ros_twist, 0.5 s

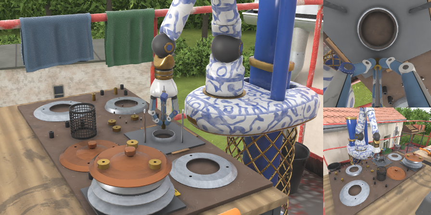R 352 57 851, -1 0 -100, 51 -86 0, 9, tips 0 -12 146, 11 7 146, -12 7 147. Base. Camera 955 1092 1361, -46 -81 -36, -87 50 0

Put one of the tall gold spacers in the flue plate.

twist: {linear: {x: 0.000, y: -0.001, z: -0.009}, angular: {x: 0.00, y: 0.00, z: 0.00}}
gripper: {position: 0.021}
thumb: {thumb_x: 0.000, thumb_y: -0.022, thumb_z: 0.003}
index: {index_x: 0.021, index_y: 0.012, index_z: 0.005}
middle: {middle_x: -0.023, middle_y: 0.011, middle_z: 0.004}
cmd_vel: {linear: {x: 0.000, y: 0.000}, angular: {z: 0.000}}
